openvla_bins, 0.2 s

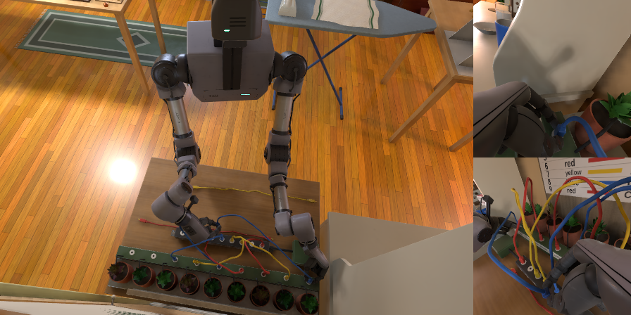R -73 251 1016, 55 3 83, 33 91 -25, 0, tips 7 40 123, 21 54 125, 5 45 62, -12 43 56, -28 40 51. L 270 448 1019, -32 91 27, -95 -30 -10, 1, tips 16 -35 124, 21 -58 124, 5 -45 63, -12 -43 55, -28 -40 51. Base. Camera 1158, 3 -48 -87

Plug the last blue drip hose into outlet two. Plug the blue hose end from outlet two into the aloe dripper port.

128 128 128 128 128 128 0 128 128 128 128 128 128 128 128 128 128 128 128 128 128 128 131 115 126 128 128 128 5 128 129 128 128 127 128 128 128 128 128 128 128 128 128 128 128 128 128
